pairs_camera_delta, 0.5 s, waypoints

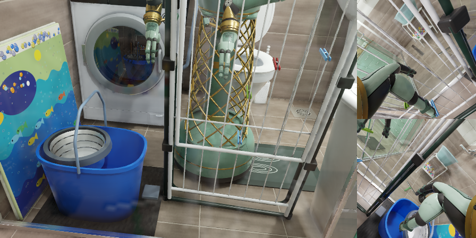R -87 -217 1004, -2 89 46, -13 46 -88, 71, tips 13 -3 104, 18 80 105, 3 82 105. L 137 -154 901, -6 87 48, 9 -48 87, 81, tips 13 10 103, 18 -89 104, 3 -89 105. Camera 895, 5 -88 -48

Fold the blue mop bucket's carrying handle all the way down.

R: position x=-39 y=+17 z=-5 rotation rx=-6.5 ry=+16.7 rz=+6.4 grip=-33 thumb thumb_x=+1 thumb_y=+23 thumb_z=-1 index index_x=+0 index_y=-17 index_z=-1 middle middle_x=+0 middle_y=-15 middle_z=-1 | L: position x=+14 y=-32 z=+41 rotation rx=+7.3 ry=+1.1 rz=+1.8
